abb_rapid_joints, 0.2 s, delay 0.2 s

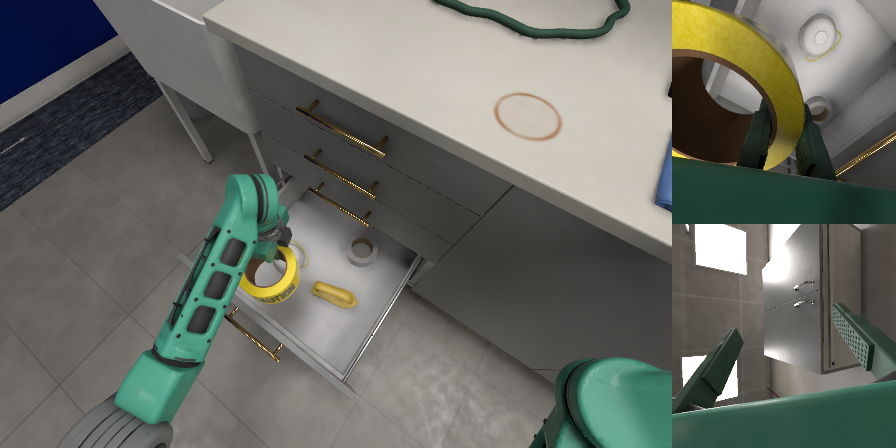R joints -3 -25 42 111 -108 -54 29, 416 -363 891, 34 -60 73, 73 -33 -60, 104. L joints 3 -32 68 68 133 131 49, 415 257 370, 0 0 -100, 99 17 0, 23. Torso joints 7. Base. Head 26 64. Camera 256 27 1023, 39 19 -90, 43 -90 0
T_ROB_R: MoveAbsJ [-2.9,-25.0,42.2,110.8,-107.7,-54.2,29.3], vmax, fine, tool0;
T_ROB_R: g_MoveTo 104.0;
T_ROB_L: MoveAbsJ [3.0,-32.0,68.4,67.6,132.9,130.5,49.4], vmax, fine, tool0;
T_ROB_L: g_MoveTo 22.7;
Set_torso [6.8];
Set_base [0.0,0.0,0.0];
Set_head [25.8,64.1];

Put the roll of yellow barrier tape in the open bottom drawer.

T_ROB_R: MoveAbsJ [-2.9,-25.0,42.2,110.8,-107.7,-54.1,29.2], vmax, fine, tool0;
T_ROB_L: MoveAbsJ [2.4,-29.5,64.0,61.8,140.0,118.7,40.5], vmax, fine, tool0;
T_ROB_L: g_MoveTo 0.0;
Set_head [25.7,64.1];
